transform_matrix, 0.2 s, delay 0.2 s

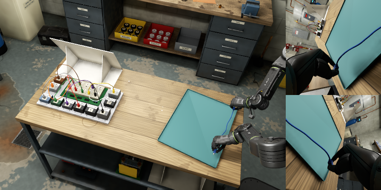R 491 -163 67, 0 -38 -92, 100 2 0, 1, tips 13 29 104, 14 49 105, 6 38 53, -8 36 48, -18 34 43. L 502 170 68, 0 38 -92, -100 1 1, 1, tips 12 -30 104, 13 -50 105, 5 -37 54, -8 -36 48, -18 -35 43. Base. Camera 561 960 1214, 29 -61 -74, -88 -48 5
right matrix: -0.018 1.000 0.004 0.491 0.925 0.018 -0.381 -0.163 -0.381 -0.003 -0.925 0.067; gripper: 0.001; thumb: 0.013 0.029 0.104; index: 0.014 0.049 0.105; middle: 0.006 0.038 0.053; ring: -0.008 0.036 0.048; little: -0.018 0.034 0.043
left matrix: -0.016 -1.000 -0.005 0.502 -0.925 0.013 0.380 0.170 -0.380 0.010 -0.925 0.068; gripper: 0.001; thumb: 0.012 -0.030 0.104; index: 0.013 -0.050 0.105; middle: 0.005 -0.037 0.054; ring: -0.008 -0.036 0.048; little: -0.018 -0.035 0.043
base: 0.000 0.000 0.000

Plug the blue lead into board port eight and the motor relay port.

right matrix: -0.040 0.999 -0.011 0.484 0.998 0.040 -0.042 -0.149 -0.041 -0.012 -0.999 0.096; gripper: 0.000; thumb: 0.015 0.043 0.099; index: 0.015 0.037 0.100; little: -0.018 0.034 0.044
left matrix: -0.037 -0.999 -0.016 0.515 -0.999 0.036 0.040 0.158 -0.040 0.017 -0.999 0.096; gripper: 0.000; thumb: 0.014 -0.043 0.100; index: 0.015 -0.038 0.100; middle: 0.005 -0.038 0.053
